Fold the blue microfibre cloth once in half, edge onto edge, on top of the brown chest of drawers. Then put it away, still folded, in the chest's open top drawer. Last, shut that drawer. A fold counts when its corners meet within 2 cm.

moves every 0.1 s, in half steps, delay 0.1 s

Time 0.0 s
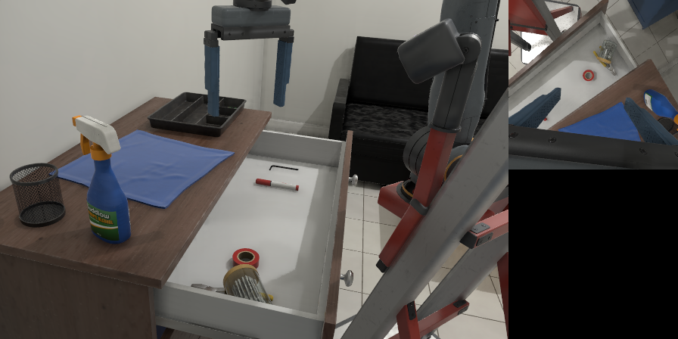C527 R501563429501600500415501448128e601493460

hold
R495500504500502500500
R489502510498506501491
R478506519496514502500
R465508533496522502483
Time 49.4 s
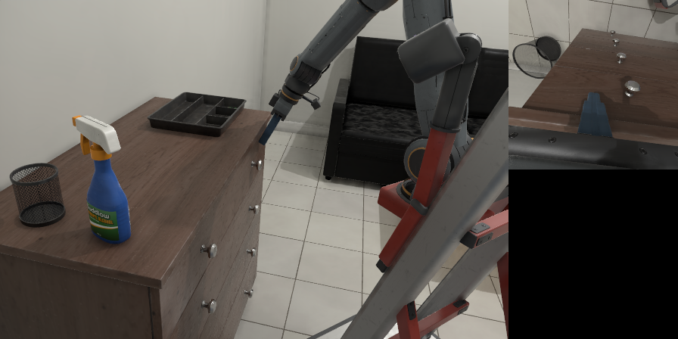C527 R514637562460591510475500403000e589499494

R538482491
R552470488500500500540
R556450486499500494540
R548430488496500487540
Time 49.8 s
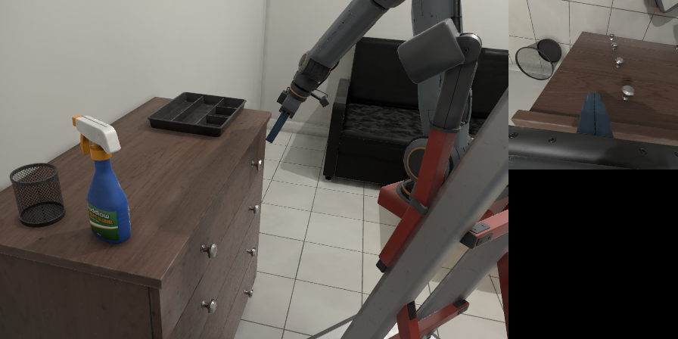C527 R521633560460591511475500403010e595497489

R535418490493500481540
R526414494494502478540
R518420496495502480540
R515430495497500484537
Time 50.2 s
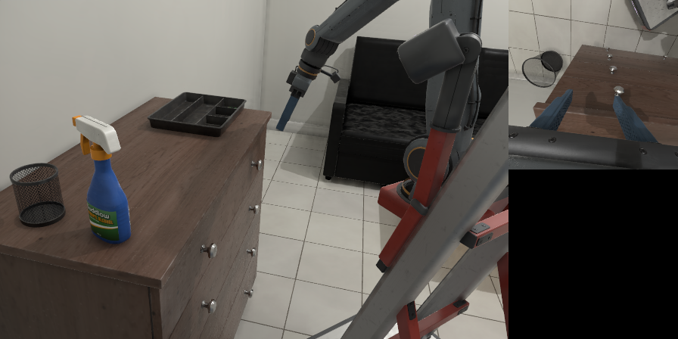C527 R529616558470595508475500403091e602493478

R512450497497500488500
R506470499496500493500
R503488501497500495500
hold
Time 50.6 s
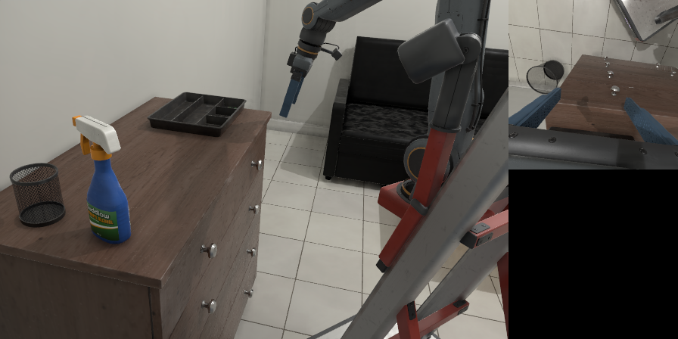C527 R532604557479598505475500403128e604493475

hold
hold
hold
hold
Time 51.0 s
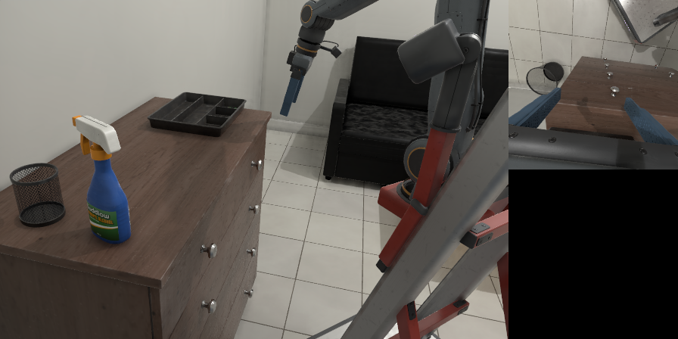C527 R532604557480598505475500403128e604493476

hold
hold
hold
hold
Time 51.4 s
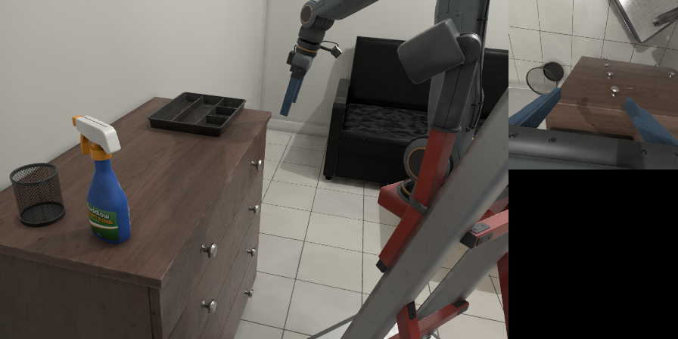C527 R532604557480598505475500403128e604493476

hold
hold
hold
hold
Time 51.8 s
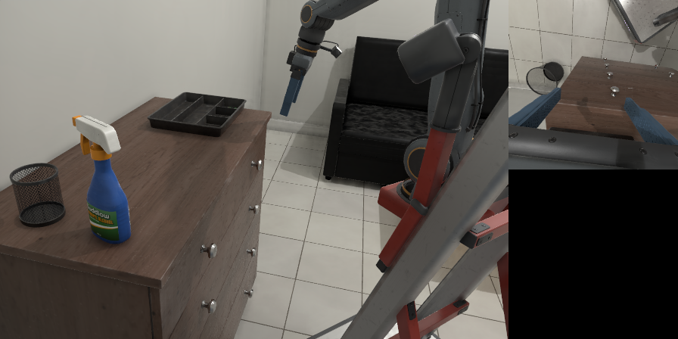C527 R532604557480598505475500403128e604493476

done
